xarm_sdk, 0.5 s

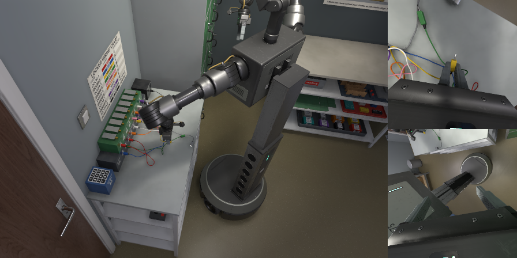R 317 -140 480, -34 44 -83, 59 -59 -55, 110. L 248 473 74, -2 -2 -100, -72 69 0, 11. Base. Camera -506 1051 1348, 44 -46 -77, -68 -73 5
right.set_servo_cartesian([317.1, -140.1, 479.8, -146.4, -3.0, 42.9])
right.set_gripper_position(850)
left.set_servo_cartesian([248.0, 472.7, 74.5, -180.0, -1.8, -133.7])
left.set_gripper_position(83)
base.move(0.0, 0.0, 0.0)

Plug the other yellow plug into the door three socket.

right.set_servo_cartesian([316.9, -140.5, 479.8, -146.5, -3.1, 42.9])
left.set_servo_cartesian([231.9, 513.2, 107.6, -179.9, -1.8, -79.4])
left.set_gripper_position(0)
base.move(-0.1, 0.0, 0.0)
